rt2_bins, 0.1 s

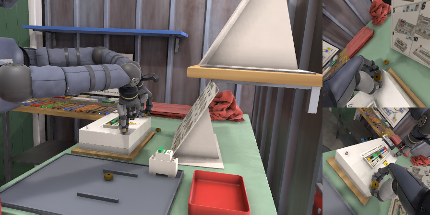R 573 -35 924, 1 -1 -100, -18 98 -1, 18, tips 15 30 124, 24 62 125, 6 65 124, -10 42 56, -22 42 51. L 607 238 922, 0 -1 -100, -32 -95 1, 19, tips 16 -30 124, 24 -63 125, 6 -64 124, -10 -42 56, -22 -42 51. Base. Camera 774 -968 1192, -8 98 -19, 99 9 5

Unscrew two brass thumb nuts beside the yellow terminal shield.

0 128 128 128 128 127 164 245 128 126 129 128 128 128 128 128 128 128 128 128 128 128 128 128 128 128 129 128 164 245 128 130 129 129 127 128 128 128 128 128 128 128 128 128 128 128 128 128
